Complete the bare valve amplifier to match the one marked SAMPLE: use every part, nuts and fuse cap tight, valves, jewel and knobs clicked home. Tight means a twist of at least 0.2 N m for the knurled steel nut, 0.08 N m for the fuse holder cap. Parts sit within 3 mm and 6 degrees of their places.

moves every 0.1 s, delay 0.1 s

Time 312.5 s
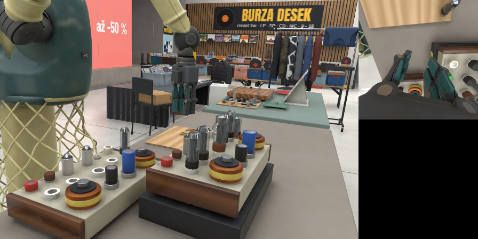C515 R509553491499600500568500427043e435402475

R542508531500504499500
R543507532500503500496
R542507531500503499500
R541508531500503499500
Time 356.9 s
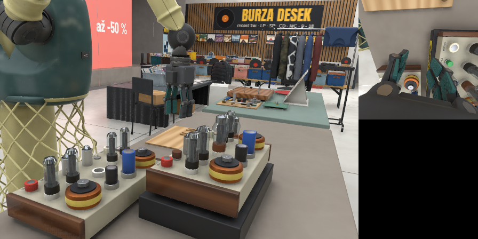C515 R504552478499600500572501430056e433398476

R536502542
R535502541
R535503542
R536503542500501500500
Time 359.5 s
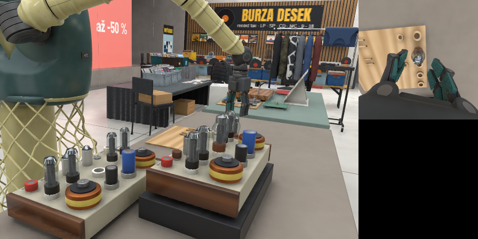C515 R568566550500600500569500427060e473438527

hold
R499499500
hold
R500500500
R500506501
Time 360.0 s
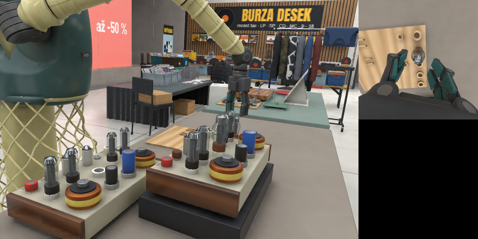C515 R568566549500600500569500427060e473438527

R500512501
R500518501
R500522501
R500523501
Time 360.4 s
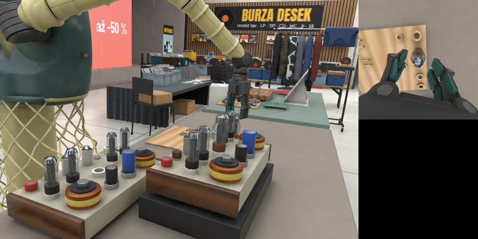C515 R568571550500600500569500427060e474441527

R500520500
R500516500
R500512500
R500509500
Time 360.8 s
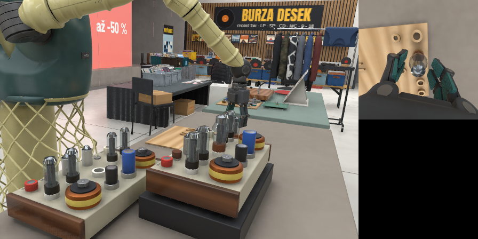C515 R568580550499600500569500427060e476447528

R499506500
hold
R500500501
R500500501500500499460
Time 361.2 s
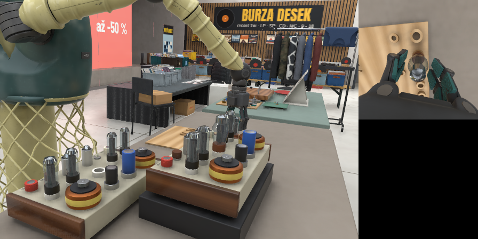C515 R568583550500600500569500427060e477449528

R500500500500500500460
R500499500500500500460
R500499500500500500490
R500500500500500500490
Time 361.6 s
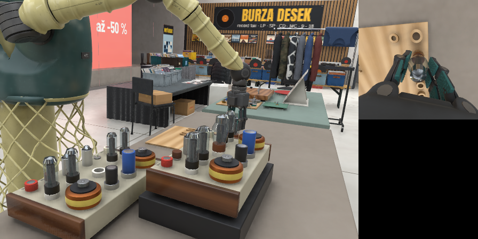C515 R568583550500600500569500427043e477449528

R500500500500500500490
hold
hold
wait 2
R499493501
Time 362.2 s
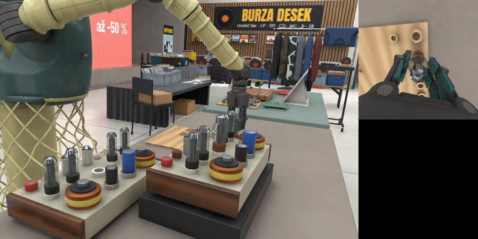C515 R568583550500600500569500427043e477449528

R499486501
R500477500
R500471499
R499463497
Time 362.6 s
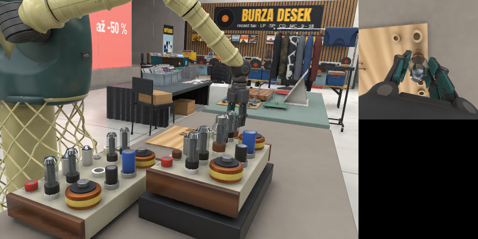C515 R568577550500600500569500427043e476445528

R494459494500501501500
R486459484500504500500
R477464473500507500500
R469473465501509501500
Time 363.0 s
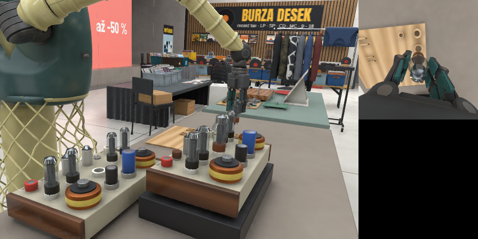C515 R565561547500600500567499426043e470432526

R464483461501510501500
R463491460500511501500
R463493460500511501500e480473478
R463494460500511501500e480475477
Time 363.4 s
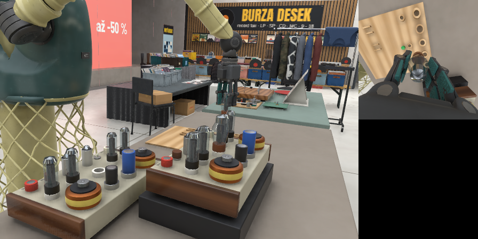C515 R550553531501600501556500417043e461415517

R463494459499511501500e480477479
R464494459499511501500e480478481
R464493459500511501500e479478481
R464492459500511501500e478479481
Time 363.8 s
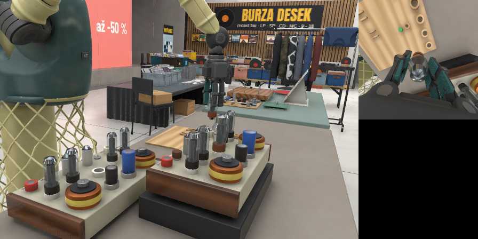C515 R534550514501600500541500409043e452405508

R463492459500510500500
R463493460500510500500
R464493460499511501500
R464493460499511501500
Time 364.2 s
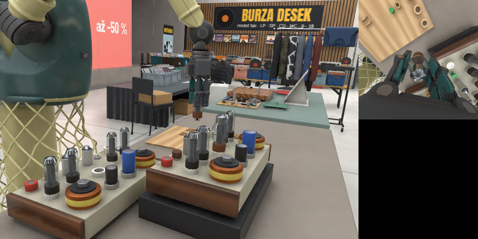C515 R518547497501600501527500404043e441396499

R463493460500511501500
R463493460500511501500
R464494459500511501500
R464494459499510501500
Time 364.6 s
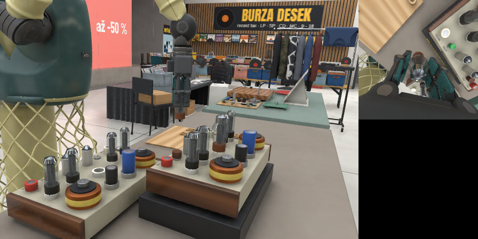C515 R502544480500600501510501401043e431390491

R463493459499510500500
R464493460499511500500
R464493460500511501500
R463493459500511501500
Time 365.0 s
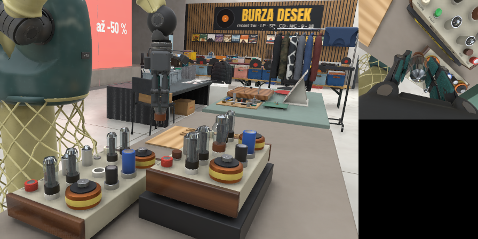C515 R486542463501600500494500400043e420385483

R464493459499510500500
R464493460499510501500
R464493460499511501500
R464496460500511501500
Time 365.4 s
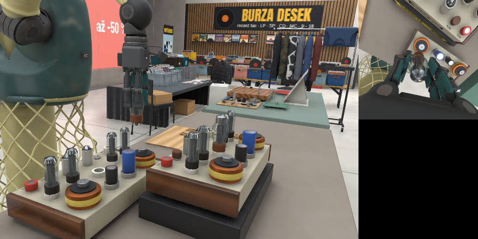C515 R469539446500600501479501402043e408382475

R464501460500510501500
R468511463499509500500
R475522471499508500500
R485531483
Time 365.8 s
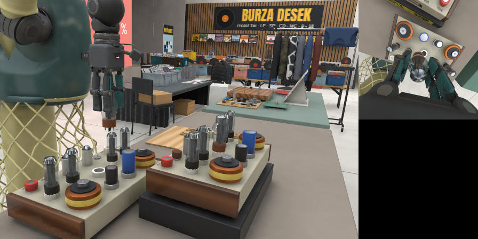C515 R454540429501600501464501407043e399382467

R494534492499502501500
R498532498
R500527501
R500522501
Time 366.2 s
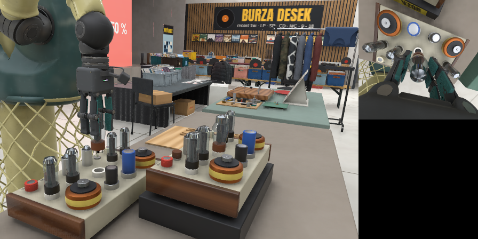C515 R449554424499600500459500409043e405390459

R500517500
R500513500
R500509500
hold
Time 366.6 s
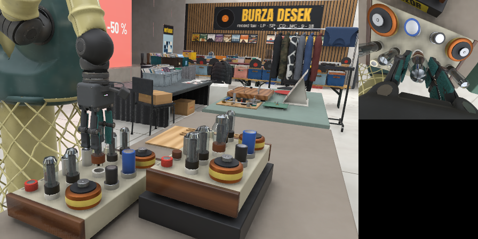C515 R449562424500600500459500409043e410395456

R500500501
hold
hold
hold
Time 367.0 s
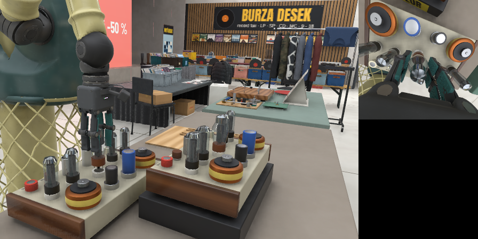C515 R449563424500600500459500409043e411396455

hold
R500502501
R500505502
R500507501
R501506500
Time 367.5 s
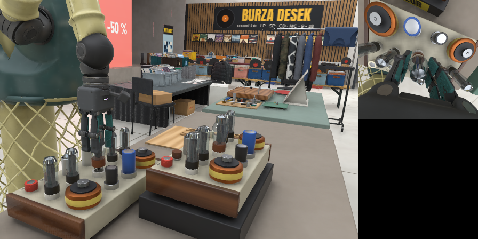C515 R449564424500600500459500409043e411397455

R500503501
hold
R500499501
hold
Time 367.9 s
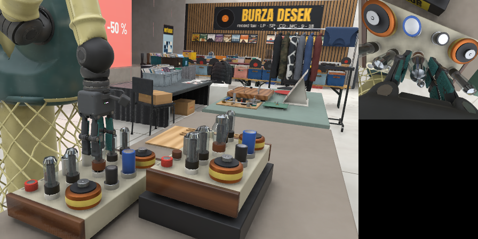C515 R450566424500600500459500409043e412398454

R500500500
R500503500
R500505501
R500507501
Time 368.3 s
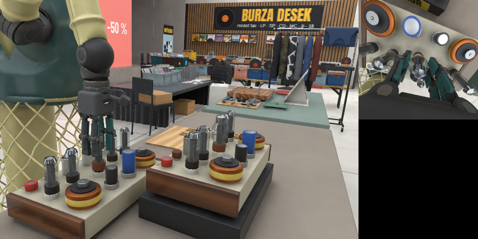C515 R450567424500600500459500409043e413398454

R500507501
hold
hold
R500504501
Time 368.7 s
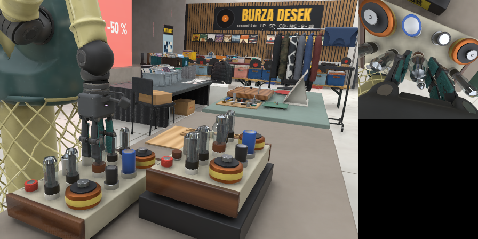C515 R449568424500600500459500409043e414399453

R500502501
R500500501
R500499500
hold
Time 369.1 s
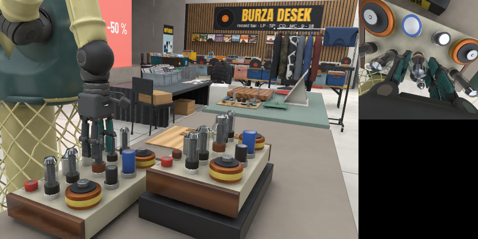C515 R449568424500600500459500409043e413399454

R500498501
hold
hold
R500499501500500500515
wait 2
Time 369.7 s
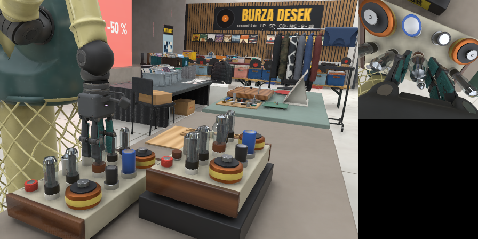C515 R449568424500600500459500409046e413399454

R500499500
hold
hold
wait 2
R500494501
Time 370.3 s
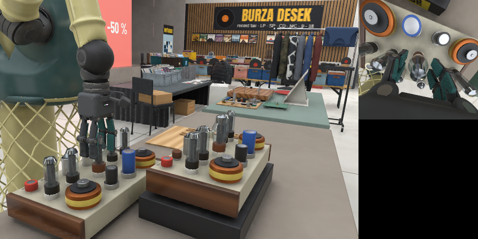C515 R449568424500600500459500409058e413399454

R500486501
R499477501
R500471502
R504466507
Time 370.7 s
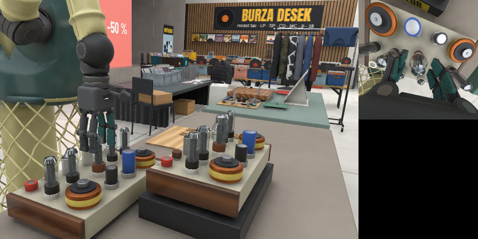C515 R449562424500600500460500409058e410395456

R509464514500500500496
R518473527
R526486539500499500495
R530499545
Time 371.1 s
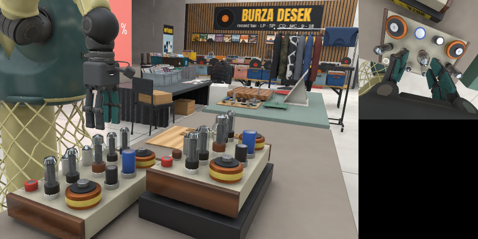C515 R454548430500600500460500409054e406386466

R532507545501500500497
R531511544501500500500
R530512543
R531512544
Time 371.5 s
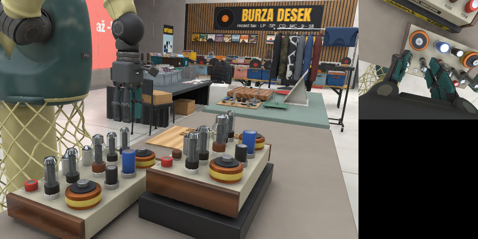C515 R467550449500600500460500408049e418386478

R532512545500499500495
R532512544
R531511543501500499497
R530511544501500499500
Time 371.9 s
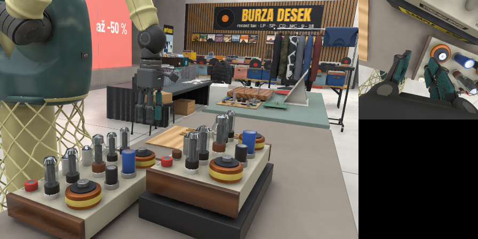C515 R481555468499600499461499408044e432391490

R530512544
R530512545
R531511544500499499495
R530510545
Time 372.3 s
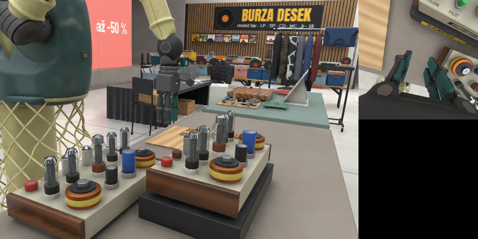C515 R495561486499600500461500408041e442396503

R530510544
R531511544
R531512544
R531512544501499500500
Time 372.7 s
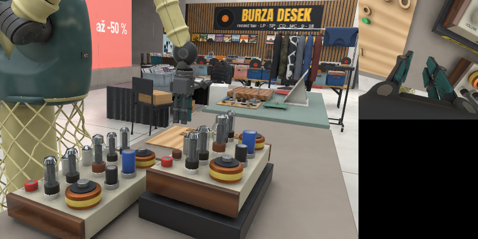C515 R509565505500600500462500408035e451403518

R531511544501499500503
R529512544500500500503
R529512544500500499503
R529513543500499499495e513521513
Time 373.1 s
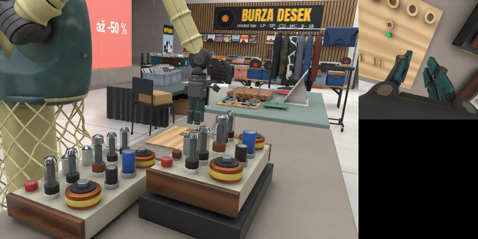C515 R522571524499600500463500407038e458411531

R528514539e515523499
R524517531e515524494
R518520525e514524497
R512520519e512522497
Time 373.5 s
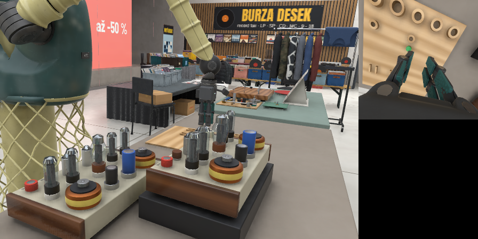C515 R535577540499600500463499407034e465422534

R508518513e510518495
R504515506
R502511502
R500506501
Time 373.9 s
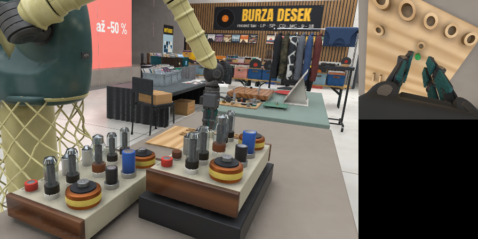C515 R539585546499600500463500407034e469430533

hold
hold
hold
R500504500
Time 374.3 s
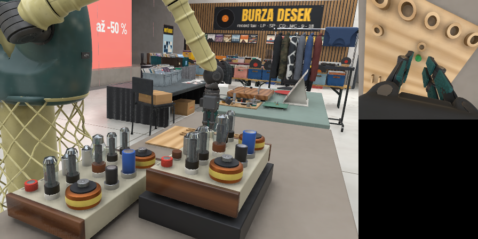C515 R539586546500600500463500407034e470431534

R500509500
R500513500
R500514500
R500513501
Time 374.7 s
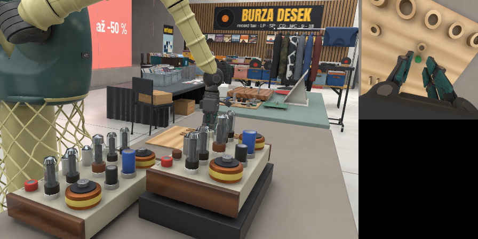C515 R539590546500600500463500407034e471433534

R500510501
R500506500
R499504500
hold
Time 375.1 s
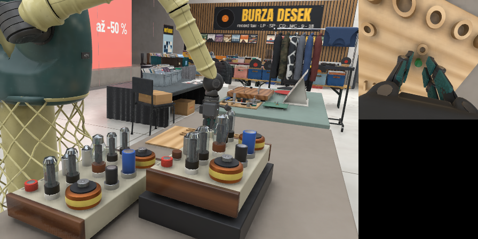C515 R539594546500600500463500407034e472437534

hold
R500500500500500500467
hold
hold
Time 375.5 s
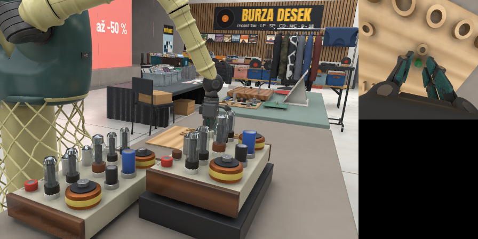C515 R539595546500600500463500407032e473437534

hold
hold
hold
R500495500
R500487500
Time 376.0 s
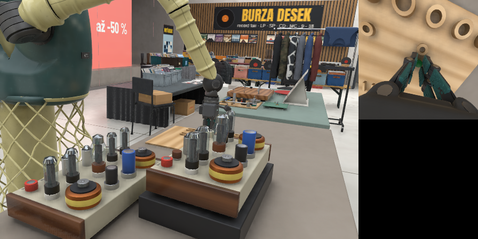C515 R539595546500600500463500407015e473437534

R498478498500499500500
R494472494500497500500
R487469487500494500500
R480469479500491500500
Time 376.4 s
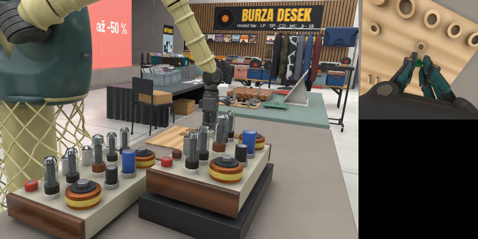C515 R538587545500600500465500406015e470430533

R472473471501488501500
R466478466500485501500
R463483463500484501500
R462487462500483501500
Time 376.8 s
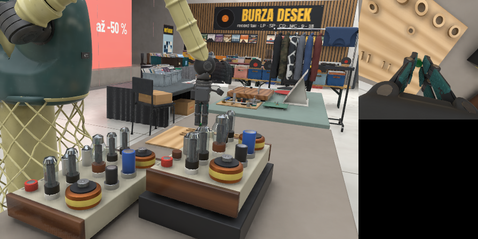C515 R526575534501600500482500402015e462416522

R461488461500483501500
R461487462500483500500e478479461
R461487462500483500500e475480460
R461487462499483501500e475482463
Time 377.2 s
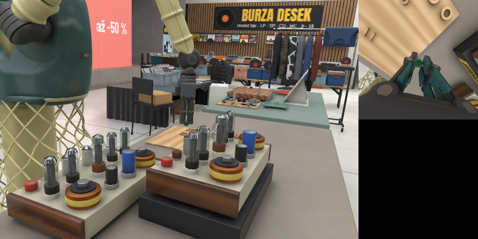C515 R509569518501600501507500400015e452406506

R463487462499483501500e474483464
R463487462500483501500e472483464
R462488462500484501500e470485464
R462487461499483500500e467486464
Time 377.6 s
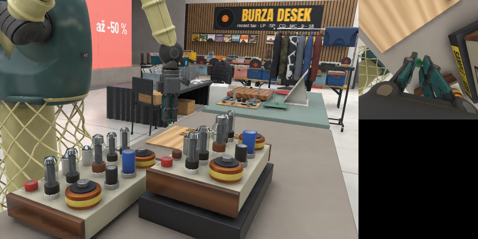C515 R492564502500600501532500405015e440398490

R462488462499483500500e465487464
R462488462500484501500e463488464
R462488462500484501500e460489464
R462487461499483501500e456490463
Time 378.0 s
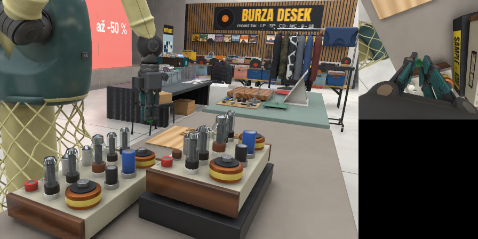C515 R475559486501600501555500416015e424392474

R462487462499483500500
R462487462499483500500
R463489462499484501500
R463492461499484501500
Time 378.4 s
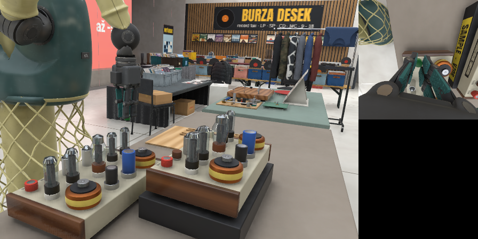C515 R458553470501600501574500433015e403389459

R465503464499485501500
R470516469499487501500
R481527480499492501500e505515485
R492533490499496501500e526516494
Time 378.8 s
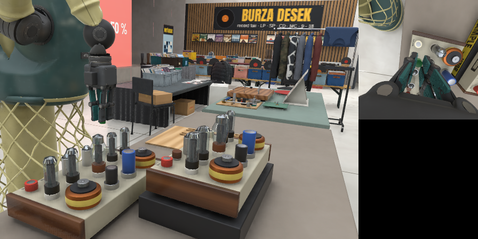C515 R443554455500600501587500451015e386391446

R498533497
R500529500
R500523501500500499500
R500518500
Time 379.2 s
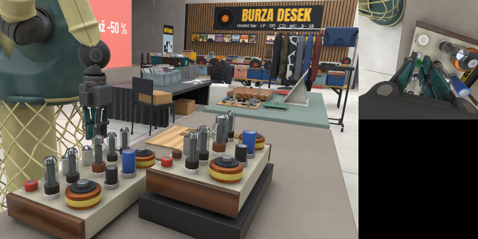C515 R441568453499600500589501454015e399398445

R500513500
R500509501
R500504501
hold
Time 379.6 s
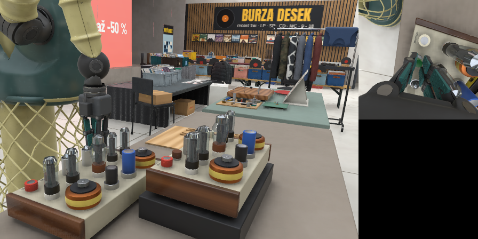C515 R441575453500600500589500454015e408401447

hold
R500503500
R501506500
R501506500
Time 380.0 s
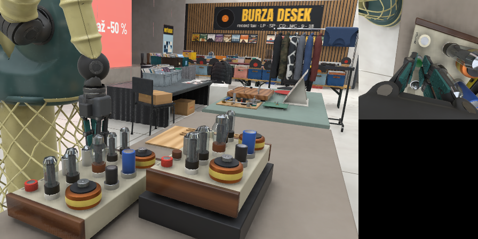C515 R441575453500600500589500454015e409402448

R500505500
hold
R500502500
hold
